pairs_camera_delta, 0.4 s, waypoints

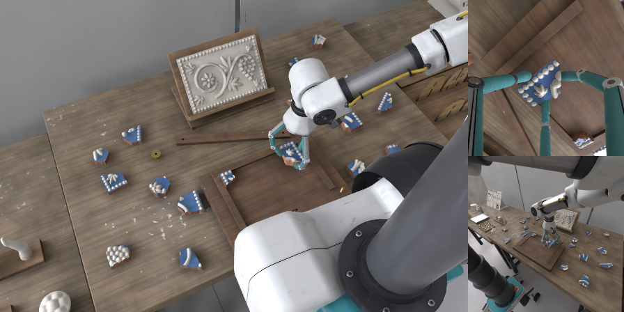R 160 -1 1101, 0 54 84, -69 61 -40, 50, tips 0 -33 199, 27 15 199, -27 14 199. Base. Camera 997, 0 -55 -84

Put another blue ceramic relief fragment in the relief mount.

position x=-3 y=+11 z=+9 rotation rx=-0.1 ry=-0.3 rz=-0.4 grip=-15 thumb thumb_x=+0 thumb_y=+17 thumb_z=-4 index index_x=-13 index_y=-13 index_z=-4 middle middle_x=+15 middle_y=-16 middle_z=-5 | base forward=+0 left=+0 turn_left=+0.0
